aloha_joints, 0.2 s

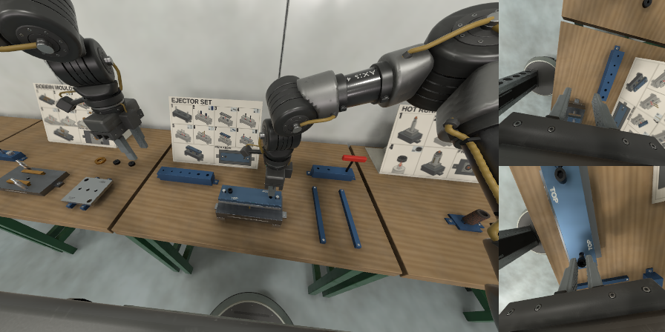R joints 114 5 -108 109 -67 18 -73, 446 -35 155, 0 0 -100, 100 -5 0, 16. L joints 142 43 -129 115 -76 33 60, 453 345 284, 0 0 -100, 100 -6 0, 40. Torso joints 733. Base. Camera 131 7 580, 69 6 -72, 9 -100 0
[2.486, 0.754, -2.243, 2.009, -1.325, 0.577, 1.046, 0.36, 1.988, 0.082, -1.883, 1.902, -1.177, 0.308, -1.278, 0.15, 0.733, 0.000, 0.000, 0.000]

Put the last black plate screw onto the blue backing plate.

[2.486, 0.755, -2.243, 2.009, -1.325, 0.577, 1.046, 0.36, 1.984, 0.082, -1.885, 1.902, -1.175, 0.304, -1.278, 0.13, 0.733, 0.000, 0.000, 0.000]
